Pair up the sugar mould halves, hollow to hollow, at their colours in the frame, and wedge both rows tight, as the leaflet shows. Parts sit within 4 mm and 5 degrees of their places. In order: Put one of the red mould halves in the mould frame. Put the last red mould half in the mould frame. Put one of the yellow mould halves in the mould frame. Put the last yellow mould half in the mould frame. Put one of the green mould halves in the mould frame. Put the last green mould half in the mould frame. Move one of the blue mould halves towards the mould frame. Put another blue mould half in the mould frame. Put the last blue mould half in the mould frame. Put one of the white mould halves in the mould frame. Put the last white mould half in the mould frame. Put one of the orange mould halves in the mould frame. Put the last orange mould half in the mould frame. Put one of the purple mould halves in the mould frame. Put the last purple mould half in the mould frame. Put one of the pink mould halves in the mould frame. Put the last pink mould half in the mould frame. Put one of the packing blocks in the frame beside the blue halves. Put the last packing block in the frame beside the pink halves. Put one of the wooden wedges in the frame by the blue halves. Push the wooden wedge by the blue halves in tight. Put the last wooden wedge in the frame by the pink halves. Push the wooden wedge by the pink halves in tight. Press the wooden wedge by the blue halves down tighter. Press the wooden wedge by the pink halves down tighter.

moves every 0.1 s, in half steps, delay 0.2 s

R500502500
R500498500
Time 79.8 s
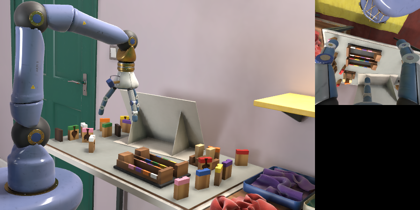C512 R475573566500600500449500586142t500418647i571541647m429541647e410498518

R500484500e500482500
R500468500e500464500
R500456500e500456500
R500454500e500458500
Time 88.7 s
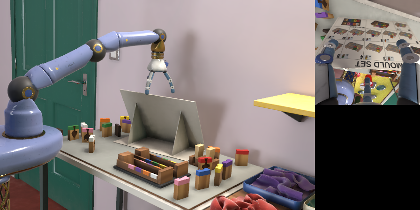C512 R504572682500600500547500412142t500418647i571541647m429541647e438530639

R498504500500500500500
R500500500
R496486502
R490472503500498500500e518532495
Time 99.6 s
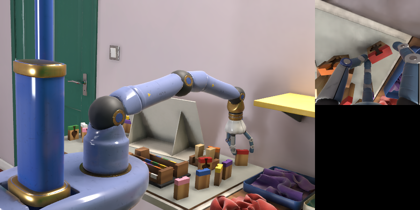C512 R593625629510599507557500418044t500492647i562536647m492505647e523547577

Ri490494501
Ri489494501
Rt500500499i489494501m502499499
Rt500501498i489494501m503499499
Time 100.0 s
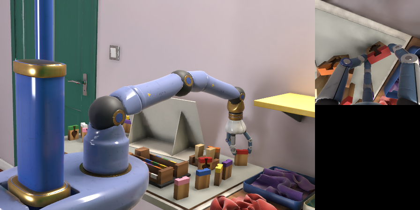C512 R593625629510599507557500418036t500492647i552530649m492504647e523547577

Rt500502497m504499498
Rt500504497m505500498
Rt500505498i490494500m506502498
hold
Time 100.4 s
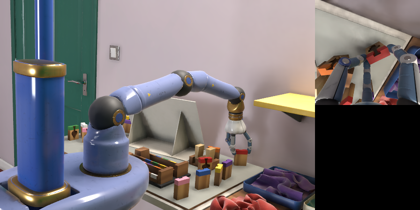C512 R593625629510599507557500418035t500490646i551530649m492503647e523547577

hold
R500490500
R500478500
R498466500500500498500
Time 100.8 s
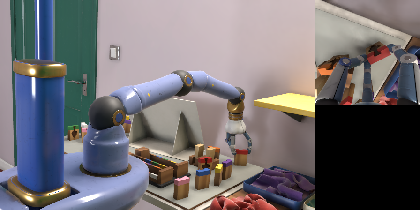C512 R593625629510599507557500418035t500492646i552530649m493504647e523546577

R496458498
R490442491502498498500
R483430483502494498500
R469420474500490498500
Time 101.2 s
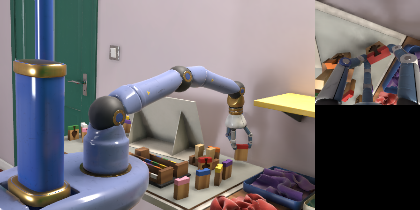C512 R592614629511599508558500419035t500492646i552530649m493504647e521538576

R456424467500486498500
R438446460500480498500
R424472454498474500500
R417490449496472502500
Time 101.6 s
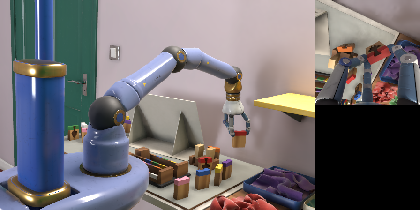C512 R585600623512599510565500424035t500492646i552530649m493504647e511517571

R415500449496472504500
R413504447496474504500
R413504445496474502500
R413504443496472502500
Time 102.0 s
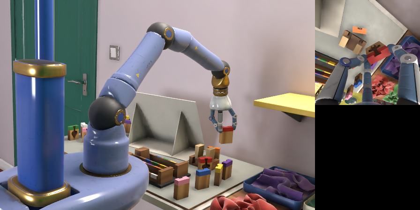C512 R565597611509599511580499440035t500492646i552530649m493504647e499501561

R415504443498472504500
R415502445498472504500
R413500447498472502500
R413502447498472502500
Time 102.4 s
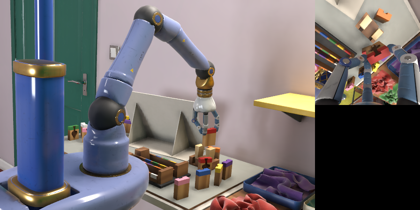C512 R549597601507599512589499455035t500492646i552530649m493504647e489490549

R417512447496474504500
R428534454498478504500
R440554463498484502500
R459562478
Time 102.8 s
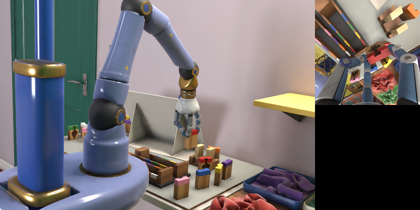C512 R529600588504599512597499475035t500492646i551530649m493504647e482484539

R479560489
R490550495
R492538498
R494522498500498500500
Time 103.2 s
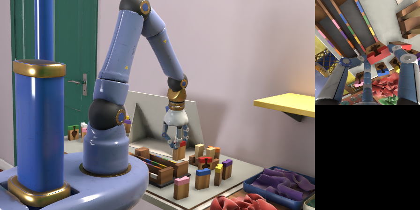C512 R523611585503599511598500478035t500492646i551530649m493504647e484486543

hold
hold
hold
R498506498500500498500
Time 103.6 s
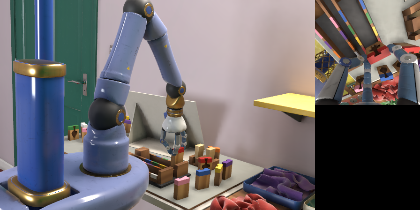C512 R523614585503599511598500479035t500492646i551530649m493504647e485487544

R498508498
R498508498498500498500
hold
hold
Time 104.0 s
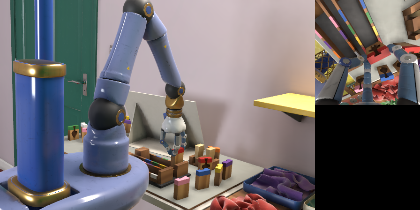C512 R522614585504599511598498479035t500492646i551530649m493504647e485487544

hold
R498504500
hold
R498508500
R500512500
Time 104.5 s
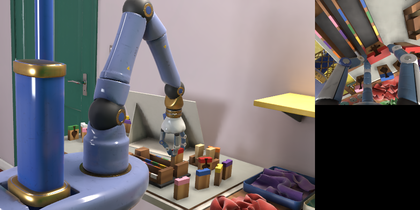C512 R522615585504599510598498479035t500492646i551530649m493504647e484487545

R500518500
R498520500
R498522498
R500524498
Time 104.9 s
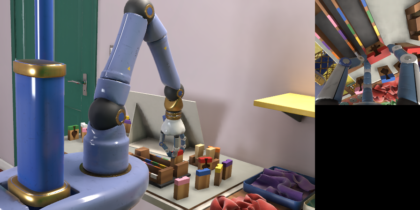C512 R522618584504599510598498479035t500492646i551530649m493504647e486488547

R500524500
R500520500
R500514500
R500510500
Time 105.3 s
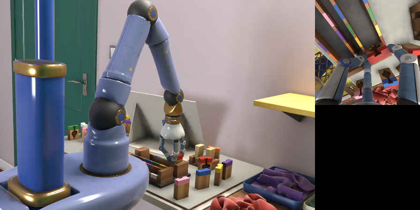C512 R522622584504599510598498479035t500492646i552530649m493504647e488490549

R500508500
R500508500
hold
hold
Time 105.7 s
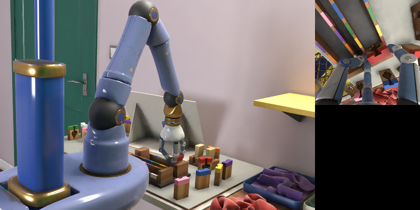C512 R522622584504599510598498479034t500493646i552530649m493504647e489490550

hold
Rt500492502i506504500m497502500
Rt500490502i508505499m496502500
Rt500491502i509505498m495503500
Rt500498500i508504498m498501500
Rt500503499
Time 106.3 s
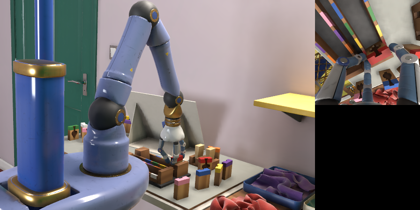C512 R522623584504599510598498479048t500484648i558534648m490506646e489490550

Rt500505499i502501499m501499500
hold
hold
hold
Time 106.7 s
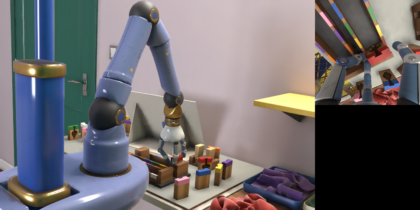C512 R522623584504599510598498479048t500488647i563536647m490506646e489490550

hold
R500496498
R500486496
R498476496
R502470498498502500500
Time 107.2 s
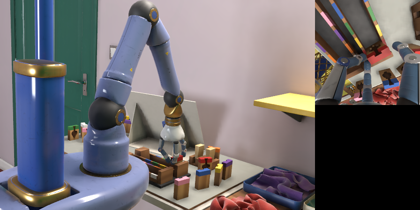C512 R522621584504599510598498479048t500488647i563536647m490506646e488489549

R516468505498508502500
R531472514496516504500
R549484523494526506500
R563494528492532506500
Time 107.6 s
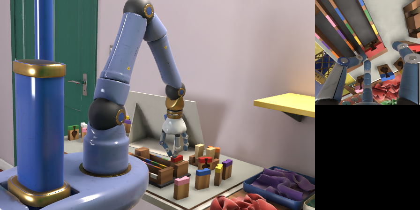C512 R526613586503600508596499471048t500488647i563536647m490506646e485488546

R568498530492532504500
R567500528494532504500
R559504523494530504500
R553510521496526502500
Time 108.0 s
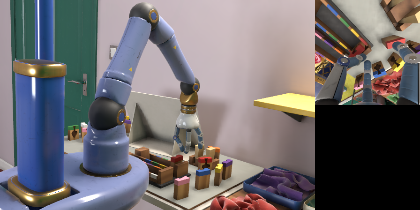C512 R538612591501600502587500452048t500488647i563536647m490506646e491493555

R541516516498520500500
R529518512500516498500
R516512505
hold
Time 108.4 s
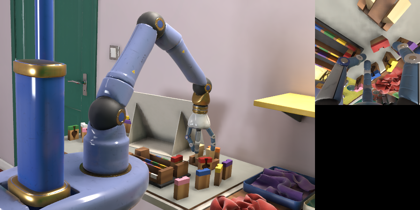C512 R548614594500600500578500438048t500488647i563536647m490506646e496499561

R500504500500500500500
hold
hold
R500516500
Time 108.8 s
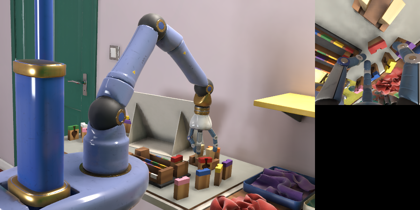C512 R548615595500600500578500437048t500488647i563536647m490506646e496499562

R500528502
R502534502
R502532502
R502528500
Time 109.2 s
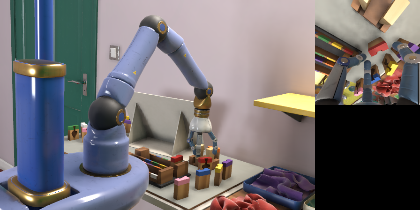C512 R548619595500600500578500437048t500488647i563536647m490506646e498501563

R502524500
R504520502
R504516502
R502510502
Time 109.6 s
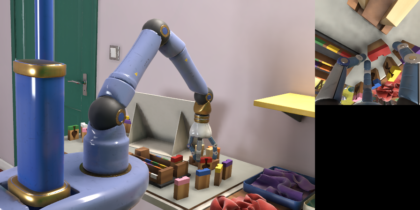C512 R549624596500600500578500437048t500488647i563536647m490506646e500504565

hold
R500504500
hold
Rt500504500i496498500m503498500
Ri491495502
Ri491495502m503499500
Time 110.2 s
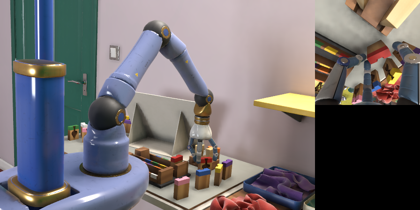C512 R549624596500600500578500437048t500488647i562536647m490506646e500504566

Ri491495501
Ri491495501
Ri491495501
Ri491495501m502499500
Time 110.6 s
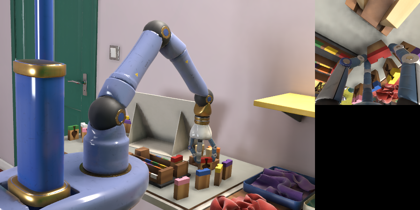C512 R549624596500600500578500437037t500491647i553531648m492504647e500504566

Rt500502499
Ri492495500m504500499
Rt500504498m505500498
hold
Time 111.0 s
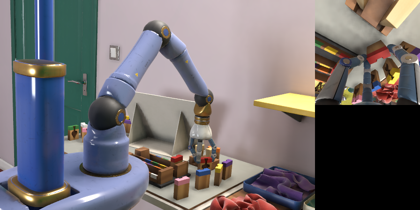C512 R549624596500600500578500437035t500491647i551530649m492504647e500504566

Rt500504498m506501497
hold
R500502500
R500490500
R500478500
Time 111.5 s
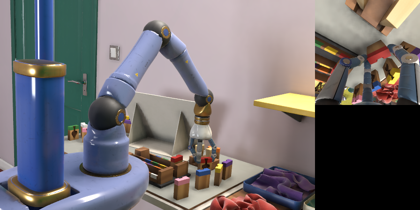C512 R549624596500600500578500437035t500492646i552530648m493504647e500504566

R500466500
R500458502
R500444500
R496432498
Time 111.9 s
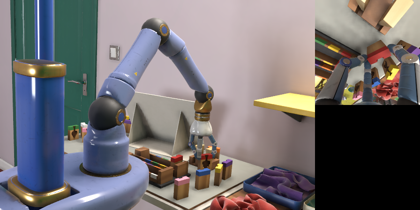C512 R549617596500600500578500437035t500492646i552530648m493505646e497501563

R478426495500492500500
R456430494500484500500
R434454490498474500500
R421478486498468500500
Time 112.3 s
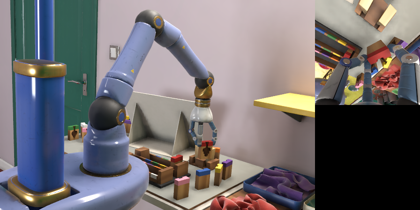C512 R546603595501600500580500440035t500492646i552530648m493505646e490493555

R417496487498466502500
R416506489498466502500
R420520492500468500500
R424534492500470502500
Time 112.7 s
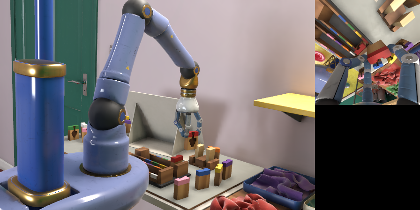C512 R530598593501600500592499460035t500492646i552530648m493505646e481487546

R448546491498478502500
R472552494498488502500
R490548497
R498538500502498500500
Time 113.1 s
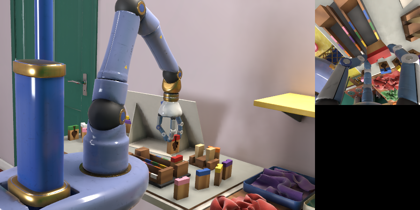C512 R516607591501600499598499479035t500492646i552530648m493505646e479487547

R500522500
R500508500
hold
hold
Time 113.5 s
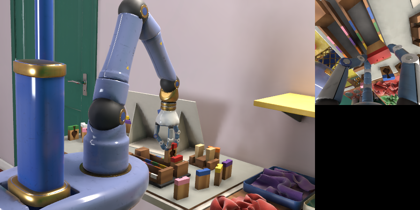C512 R516611591501600500598499480035t500492646i552530648m493505646e481488549

R504506496500502500500
R506508492
R507508490500502498500
R506510492500502498500
R502512494
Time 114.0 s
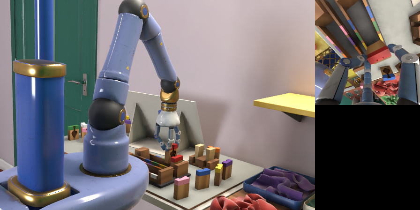C512 R517612590501600500598499479035t500492646i552530648m493505646e481488549

R502514498
R500512500
hold
hold
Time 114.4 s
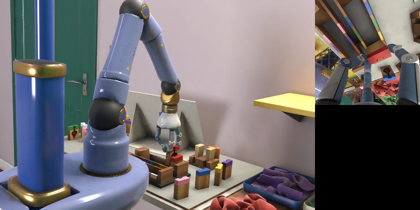C512 R517614589501600500598499478035t500492646i552530648m493505646e482489551

R500502500
hold
R500504500
R500508498
R500512498
R500514500
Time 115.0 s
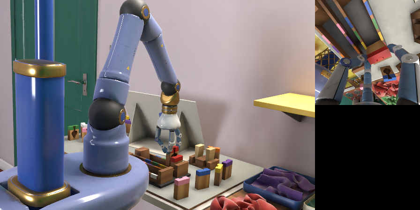C512 R517614589501600500598499478035t500492646i552530648m493505646e482489551

R500518500
R500522500
R502524498
R502522498
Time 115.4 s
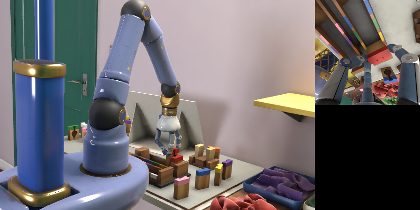C512 R517617589501600500598499478035t500492646i552530648m493505646e483490553

R502518498
R502514498
R502510496
R504508494
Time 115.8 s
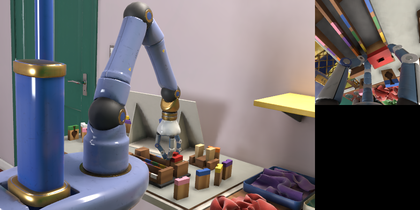C512 R518621588501600500598499478035t500492646i552530648m493505646e485491555

R506506494
R506504494
R506502494
R506504494
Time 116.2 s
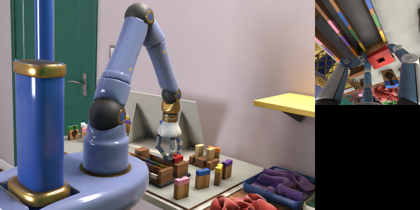C512 R519622587501600500598499478035t500492646i552530648m493505646e486492555

hold
R500506498
hold
hold
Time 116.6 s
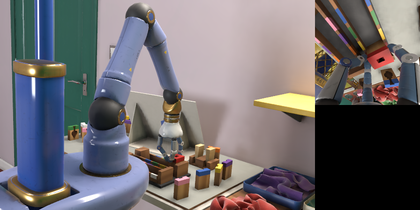C512 R520622587501600500598499478035t500492646i552530648m493504646e486492555

Rt500495500i505503500m496502500
Ri506504499
Rt500495499i508504499
R500504500500500502500t500498500i506504499m497502500
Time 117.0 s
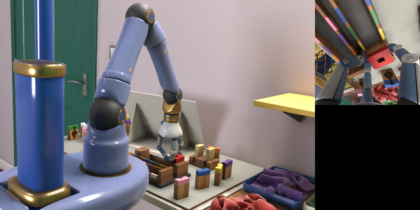C512 R519622586502600500598499478041t500489646i556532648m491505646e486492555

Ri505503499m499500500
Rt500501501
Rm501499501
hold
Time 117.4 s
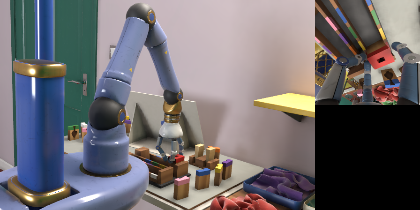C512 R519622586501600500598499478048t500488646i563536647m489506647e486492555

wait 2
R500496498
R498488496
R498482496
R498476498
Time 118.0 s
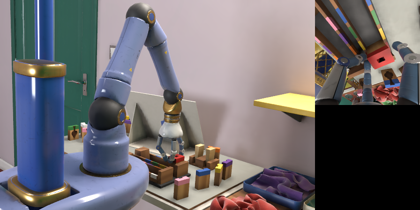C512 R519621586501600500598499478048t500488646i563536647m490506647e486491554

R498470500
R500466500
R502478500
hold
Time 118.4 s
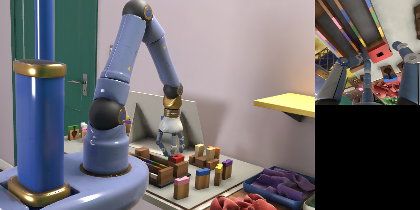C512 R519614586501600500598499478048t500488646i563536647m490506647e483488549

hold
hold
R524504493500486500500t500488501i474485502m487507500
R553504489500470500500t500481500i464480500m483510500
